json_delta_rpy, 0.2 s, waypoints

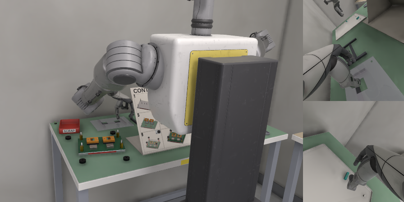R 600 -663 80, 0 0 -100, 18 -98 0, 19, tips 16 26 122, 17 75 123, 7 47 80, -11 44 71. L 696 -43 43, -1 0 -100, 2 100 0, 56, tips 13 -14 134, 26 -87 135, 7 -87 135, -11 -43 71. Base. Camera -638 564 589, 83 -48 -30, -49 -87 4

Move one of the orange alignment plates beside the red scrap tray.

{"right": {"position": {"x": 0.0, "y": 0.1, "z": 0.2}, "thumb": {"thumb_x": -0.3, "thumb_y": -0.7, "thumb_z": -0.3}, "index": {"index_x": 0.0, "index_y": 0.1, "index_z": 0.1}, "middle": {"middle_x": 0.0, "middle_y": 0.0, "middle_z": -0.6}, "ring": {"ring_x": 0.0, "ring_y": 0.0, "ring_z": -0.6}}, "left": {"position": {"x": 0.1, "y": -0.3, "z": 14.8}, "rotation": {"roll": 0.0, "pitch": 0.2, "yaw": 0.0}, "thumb": {"thumb_x": -0.1, "thumb_y": -0.4, "thumb_z": 0.0}, "middle": {"middle_x": 0.0, "middle_y": -0.1, "middle_z": 0.0}, "ring": {"ring_x": 0.0, "ring_y": 0.1, "ring_z": 0.4}}, "base": {"forward": 0.0, "left": 0.1, "turn_left": 0.0}}
